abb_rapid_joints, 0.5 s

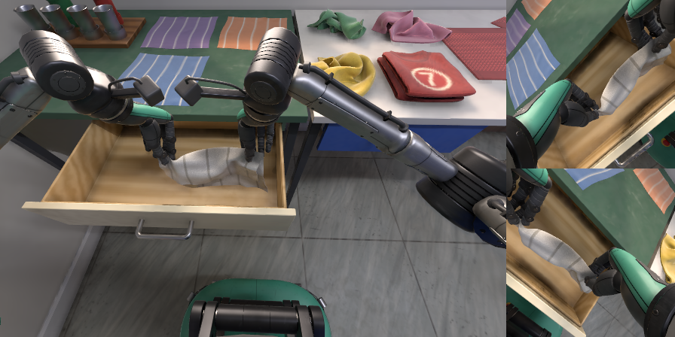R joints 72 21 -61 114 50 -104 63, 442 24 802, -34 -1 -94, 92 20 -34, 0, tips 17 45 122, 21 58 126, 4 55 125, -12 50 122, -27 52 109. L joints 47 59 -28 128 65 -95 38, 438 205 803, -34 0 -94, -92 21 34, 0, tips 16 -37 126, 23 -51 126, 4 -51 127, -12 -47 122, -28 -49 109. Torso joints 134. Base. Camera 198 3 1152, 52 3 -85, 4 -100 -1
T_ROB_R: MoveAbsJ [72.4,21.1,-60.8,113.7,50.1,-104.5,63.4], vmax, fine, tool0;
T_ROB_R: g_MoveTo 0.0;
T_ROB_R: Set_thumb [16.6,45.3,121.9];
T_ROB_R: Set_index [21.1,57.8,126.0];
T_ROB_R: Set_middle [4.2,55.5,125.4];
T_ROB_R: Set_ring [-12.1,50.3,121.9];
T_ROB_R: Set_little [-27.2,52.2,109.5];
T_ROB_L: MoveAbsJ [46.7,58.6,-27.8,128.5,64.5,-95.2,38.2], vmax, fine, tool0;
T_ROB_L: g_MoveTo 0.0;
T_ROB_L: Set_thumb [16.1,-37.2,125.7];
T_ROB_L: Set_index [23.2,-51.3,126.0];
T_ROB_L: Set_middle [4.1,-51.1,126.6];
T_ROB_L: Set_ring [-12.4,-47.3,122.0];
T_ROB_L: Set_little [-28.0,-48.9,109.2];
Set_torso [133.9];
Set_base [0.0,0.0,0.0];

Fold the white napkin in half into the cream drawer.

T_ROB_R: MoveAbsJ [85.8,22.8,-62.9,108.7,62.1,-102.9,63.6], vmax, fine, tool0;
T_ROB_R: Set_thumb [17.5,59.9,115.0];
T_ROB_R: Set_index [20.1,42.9,120.0];
T_ROB_R: Set_middle [4.6,48.6,122.2];
T_ROB_R: Set_ring [-12.1,50.2,121.9];
T_ROB_R: Set_little [-27.1,52.1,109.5];
T_ROB_L: MoveAbsJ [61.3,52.8,-31.9,121.9,68.4,-103.0,38.5], vmax, fine, tool0;
T_ROB_L: Set_thumb [17.8,-65.4,113.8];
T_ROB_L: Set_index [19.2,-35.4,119.0];
T_ROB_L: Set_middle [4.8,-42.8,122.4];
T_ROB_L: Set_ring [-12.4,-47.2,122.0];
T_ROB_L: Set_little [-27.8,-49.2,109.2];
Set_base [-0.1,0.0,0.0];
